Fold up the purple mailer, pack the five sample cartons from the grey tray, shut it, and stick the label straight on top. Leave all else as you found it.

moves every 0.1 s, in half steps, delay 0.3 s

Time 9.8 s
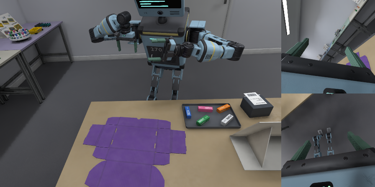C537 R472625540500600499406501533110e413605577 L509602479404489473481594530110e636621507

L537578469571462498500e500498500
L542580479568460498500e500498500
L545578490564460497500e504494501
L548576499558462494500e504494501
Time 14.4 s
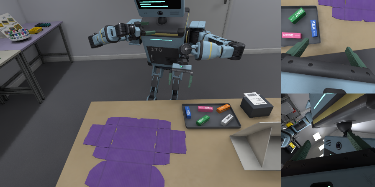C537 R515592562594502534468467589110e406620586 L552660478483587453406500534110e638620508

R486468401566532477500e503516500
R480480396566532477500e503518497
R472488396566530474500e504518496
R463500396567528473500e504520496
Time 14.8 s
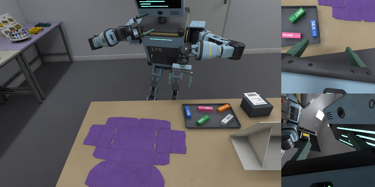C537 R514580547595469504473426562110e405625589 L552660478483587453406500534110e638619508

R458510399567528473500
R451522404567528470500
R447534411566528469500
R444546417564530467500e504520496
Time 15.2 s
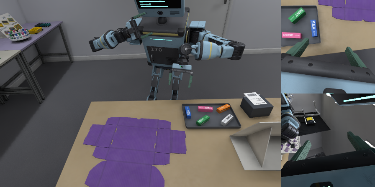C537 R508577524585460465467409525110e406629588 L552660478483587453406500534110e637619508

R443556424563530469500e504516496
R440564435561530467500e506516497
R441570446559530467500
R442576456557530469500
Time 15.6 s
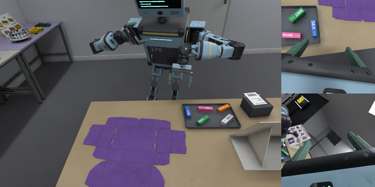C537 R497585504565469430447416488110e406632588 L552660478483587453406500534110e637620508

R444580466556530467500
R444584477553532470500
R446584487550532473500
R449584498547532473500
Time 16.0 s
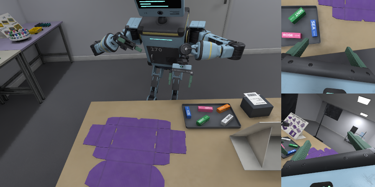C537 R484600492541494409424442469110e407636588 L552660478483587453406500534110e637619508

R452584507546532475500
R458584515545532479500
R461580521543530480500e506514497
R464574526541528483500e506516497
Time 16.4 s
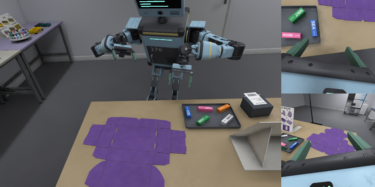C537 R472619489520523405407473474110e408639588 L552660478483587453406500534110e637619508

R467568532538528486500e504512498
R470562535535528489500e503508500
R473556537531526491500e503508500
R476550537530524492500e503510500
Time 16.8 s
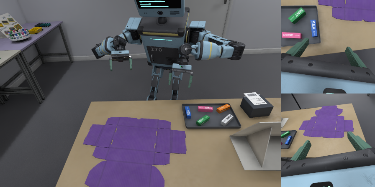C537 R463637493505552414401495491110e409642588 L552660478483587453406500534110e637620508

R478544537528522494500e503508500
R481538534524520495500e503506500
R482534533521518495500e503508500
R485526530518516498500
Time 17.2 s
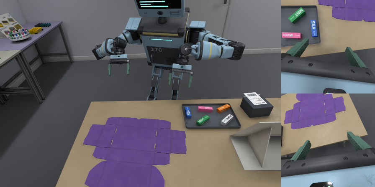C537 R456649502494571430401502511110e409644588 L552660478483587453406500534110e637620508

R488520527516514498500
R492518523514512500500
R492514517511510500500
R493510513508506500500
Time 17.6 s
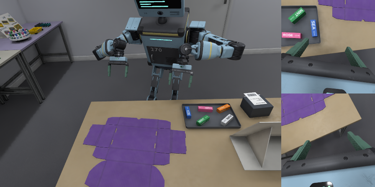C537 R452657509487582444403502525110e409646589 L552660478483587453406500534110e637620508

R496506510506504500500
hold
hold
R500500500
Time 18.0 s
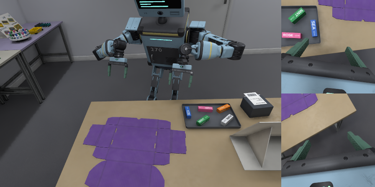C537 R451660513484586452405500532110e409646589 L552660478483587453406500534110e637620508

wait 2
B501499501
B503496503
B507492506
B511487509
R496502499 B515482513
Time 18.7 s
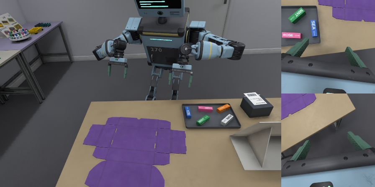C537 R450660514483587453406500533110e409646588 L552660478483587453406500533110e637620508

B519478517
B522475520
B525472522
B527469523
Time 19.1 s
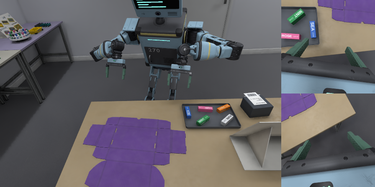C537 R447660509484587452405500531110e404646582 L550660476484587453405500531110e634620508

B528466525
B530465526
B531465527
B531465527
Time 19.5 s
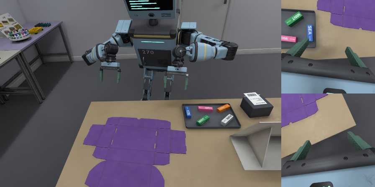C537 R439660496488587451403500524110e391646567 L544660470487587452403500525110e626620508

B530465527
B529467526
B528469524
B526471522
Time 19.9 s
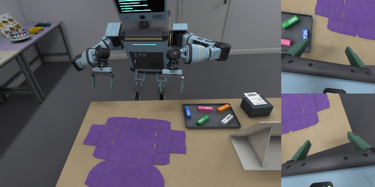C537 R430660480492587451401500516110e377646546 L537660462492587451401500516110e616620507

B523473520
B519477518
B516481515
B512485511
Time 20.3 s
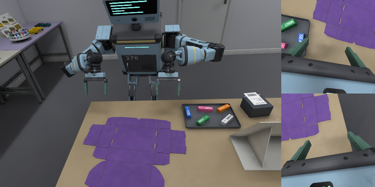C537 R424660464496587450400500509110e365646527 L531660455495587450400500509110e606620505

B508490507
B504495504
hold
hold
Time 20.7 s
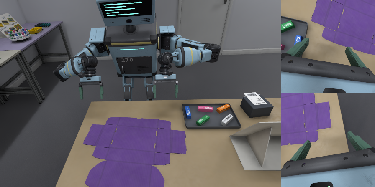C537 R420660455498587450400500504110e359646514 L528660450498587450400500504110e601620504

hold
hold
hold
R502510458497496500460 L503508459496502502460
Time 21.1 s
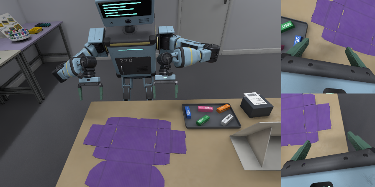C537 R420660454498587450400500503110e358646512 L528660450498587450400500503110e600620504

R506520415493492499460 L504516418492504500460
R507526399490490499460 L505522402489506500460
R506526401490490499460 L503522401489506500460e483512483
R506524404492490500460 L506518404489506500460e477510481
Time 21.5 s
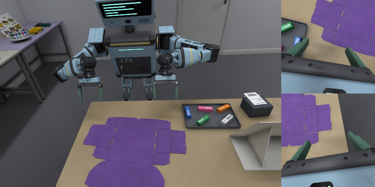C537 R420661450499586449400500502105e359646512 L528661446497586449400499504103e600620504

R507522402490490499460 L505516402487506502460e477510481
R507524399490490499460 L505520402487506502460
R507530402490490499467e539500474 L505520402489506500469
R506534406490490499500 L503518404487506502500
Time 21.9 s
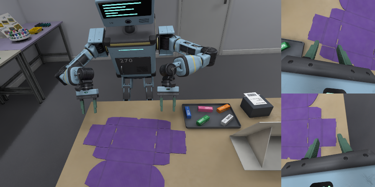C537 R422667428503583445400500495047e365648507 L529666425495582443400500508046e595624499

R505546414490490499500 L503524407487506502500
R506560421492492500500 L505538411490506502500
R505562431492494500500 L505544414490506502500
R502540460 L504554421490504502500
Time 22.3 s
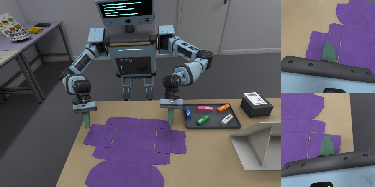C537 R423673407508580440401501487000e374649501 L530670403491577436401500513000e587626494

R500514489 L502554431490504502500
L500534459
L501510487496500499500
hold
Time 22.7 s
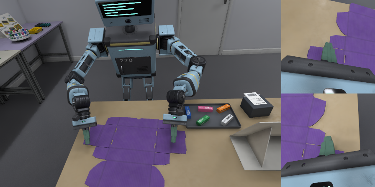C537 R424685393511577437402500482000e384651497 L531680385488572432401500517000e576633488

hold
R503536500 L500538500
R504566501 L501570501501500501500e486526500
R503562503503498500500 L500564503
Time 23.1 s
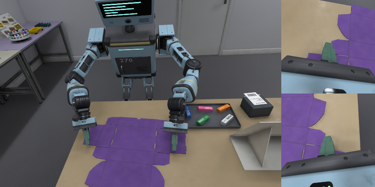C537 R424685393511577437402500482000e384651497 L531684380487570430402500518000e571636487

R501532501 L500532500500500500500
R501516501500500500500 L500514500
L500506500
hold
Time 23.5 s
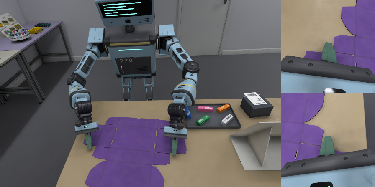C537 R425695393512577437402500482000e385655498 L532695380487571430402500518000e569640487

hold
R512510511 L493506510
R519508521 L485506522
R512508531507500498500 L478508535507502498500
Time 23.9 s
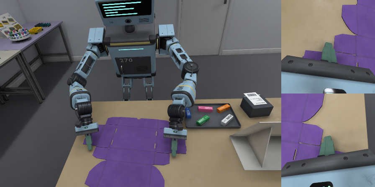C537 R425696393512576436402500482000e386656498 L532696380487570430402500518000e568641487

R495508540511500500500 L473508546513504498500
R475508556517502502500e458498518 L466508562517506497500
R461510568520504502500e448496525 L458508576520510497500
R455512570520504502500e448498531 L454508583523510497500
